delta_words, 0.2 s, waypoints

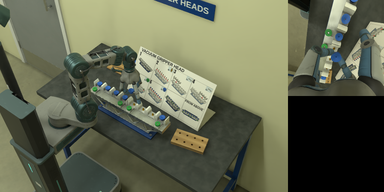R -114 1359 1377, 0 100 0, 89 0 46, 22, tips 0 -21 156, 98 0 156, 0 20 157, -98 0 156. Base. Camera 1579, -2 71 70, 100 3 0

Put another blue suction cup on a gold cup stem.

R right 10 down 21 near 10 tipaway 0 close 15t500518491i500500500m500472483r500500500 B500500500
